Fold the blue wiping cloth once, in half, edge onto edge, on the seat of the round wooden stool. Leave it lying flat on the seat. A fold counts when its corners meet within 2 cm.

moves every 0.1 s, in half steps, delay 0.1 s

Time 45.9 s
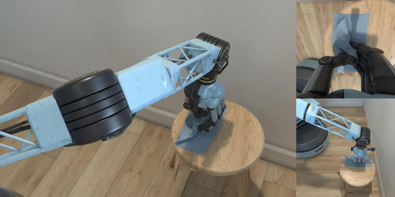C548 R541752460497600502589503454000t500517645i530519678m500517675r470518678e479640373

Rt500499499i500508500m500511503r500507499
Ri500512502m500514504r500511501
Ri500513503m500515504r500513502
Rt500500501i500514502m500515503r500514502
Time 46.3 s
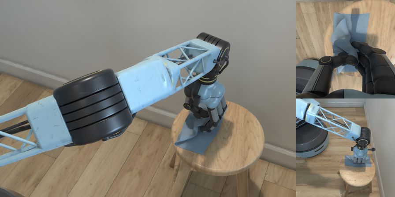C548 R541752460497600502589503454000t500516644i530527679m500527678r470525679e479640373

R500500500i500512501m500514502r500513502
Rt500500502i500511500m500513501r500512501
Rt500500502i500511500m500512500r500511500
Rt500500502i500511499m500511499r500510499
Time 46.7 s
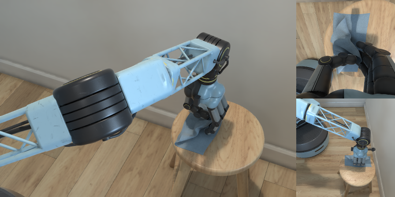C548 R541752460497600502589503454001t500517646i530539681m500541680r470539681e479640373

Rt500500503i500511499m500511499r500510499
Rt500500502i500510499m500511499r500510499
Rt500500498i500511498m500510498r500511498
Ri500509498r500510498
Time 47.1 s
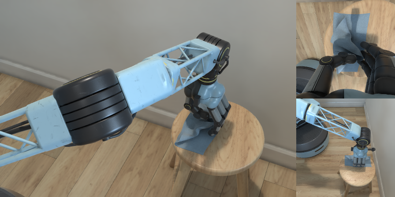C548 R541752460497600502589503454016t500516649i530553680m500555679r470552680e479640373

hold
hold
Rt500499502i500501500
Rt500497510
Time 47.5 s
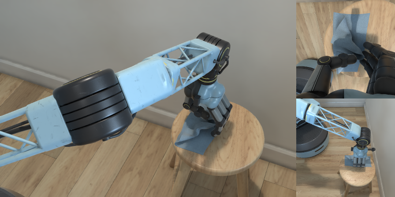C548 R541752460497600502589503454020t500517647i530560678m500560678r470560678e479640373

Rt500499506
Rt500500504
Rt500498505
Rt500498504
Rt500498504
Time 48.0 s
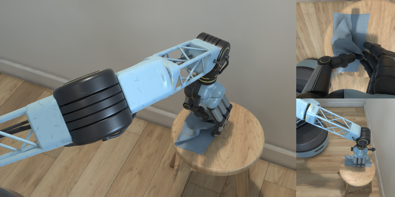C548 R541752460497600502589503454022t500515655i530560678m500561678r470560678e479640373

hold
R502496499
R502490499
R504484498
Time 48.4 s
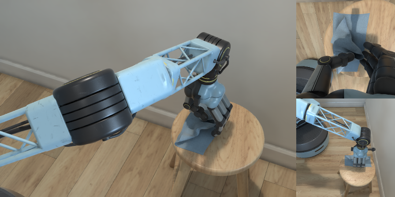C548 R541751460497600502589503454024t500513659i530560678m500561678r470560678e479640373

R506480499499500498500
R508478499499498498500
R505478498
R507480495499496498500
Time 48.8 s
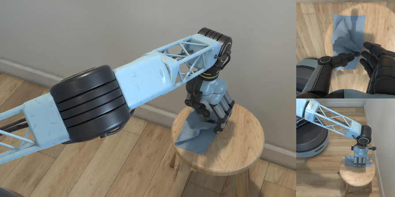C548 R543747460498600501589502454024t500513659i530560678m500561678r470560678e478638373

R507480495497494499500
R507482497497490499500
R507484497500484500500
R507484497500476500500e504506489
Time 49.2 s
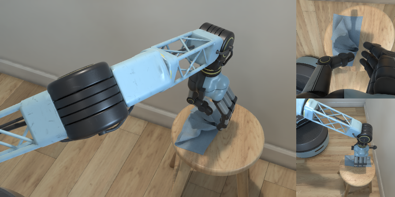C548 R544743459499600500592501460024t500513659i530560678m500561678r470560678e477636373

R507484497499470498500e504506489
R505486498499464498500e502506490
R505486498500460500500
R507488497500460500500
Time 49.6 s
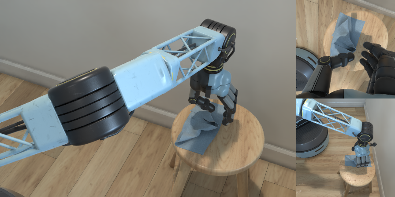C548 R545740459500600500598500482024t500513659i530560678m500561678r470560678e478637371

R507492497499462498500
R504496498500464500500
R504498498500464500500e506514489
R505500496500466500500
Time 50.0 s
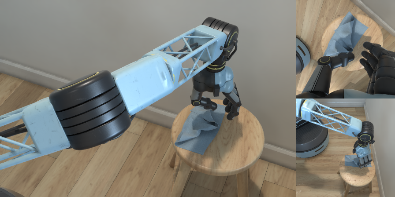C548 R547739458500600500599500511024t500513659i530560678m500561678r470560678e479638370

R503500497500466500500
R504500498500466500500
R505500498500466500500
R505500498500466500500
